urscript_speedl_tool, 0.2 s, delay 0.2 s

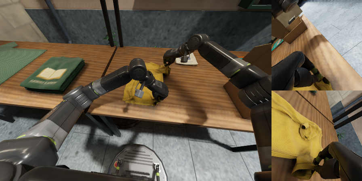R 212 396 518, 10 98 19, -84 -2 54, 0, tips 7 49 121, 21 47 124, 6 45 63, -10 43 56, -22 42 51. L 114 425 254, 5 100 -1, -99 5 16, 0, tips 8 -45 124, 18 -46 124, 6 -45 64, -10 -43 56, -22 -42 50. Base. Camera 1293, -1 79 61, 100 1 0

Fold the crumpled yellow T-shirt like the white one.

speedl(in_tool([0.025, 0.077, -0.036, 0.01, -0.10, -0.11]), a=5) # right
rq_move(255) # right
set_thumb([0.000, 0.000, 0.000]) # right
set_index([0.000, 0.000, 0.000]) # right
set_middle([0.000, 0.000, 0.000]) # right
set_ring([0.000, 0.000, 0.000]) # right
set_little([0.000, 0.000, 0.000]) # right
speedl(in_tool([-0.001, 0.038, -0.019, 0.13, -0.02, 0.00]), a=5) # left
rq_move(255) # left
set_thumb([0.000, 0.000, 0.000]) # left
set_index([0.000, 0.000, 0.000]) # left
set_middle([0.000, 0.000, 0.000]) # left
set_ring([0.000, 0.000, 0.000]) # left
set_little([0.000, 0.000, 0.000]) # left
set_base([0.000, 0.000, 0.00])
